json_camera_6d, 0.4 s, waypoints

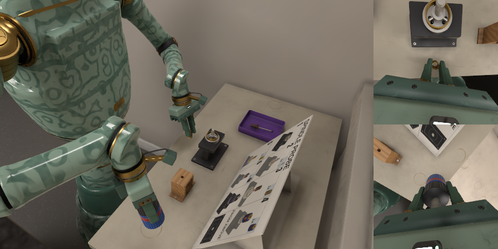R -87 196 627, 21 80 56, 38 46 -80, 52. L 14 27 1000, 22 86 45, -68 47 -56, 17. Base. Camera 755, 1 -75 -67
{"right": {"position": [-0.087, 0.196, 0.627], "rotation": [0.901, -0.382, 0.205, 0.377, 0.459, -0.804], "gripper": 0.052}, "left": {"position": [0.014, 0.027, 1.000], "rotation": [0.695, 0.186, -0.694, -0.684, 0.470, -0.559], "gripper": 0.017}, "base": [0.000, 0.000, 0.000]}

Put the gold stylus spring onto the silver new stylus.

{"right": {"position": [-0.087, 0.195, 0.627], "rotation": [0.900, -0.383, 0.206, 0.379, 0.460, -0.803], "gripper": 0.041}, "left": {"position": [0.050, -0.023, 0.927], "rotation": [0.711, 0.170, -0.682, -0.664, 0.481, -0.573], "gripper": 0.013}, "base": [0.000, 0.000, 0.000]}
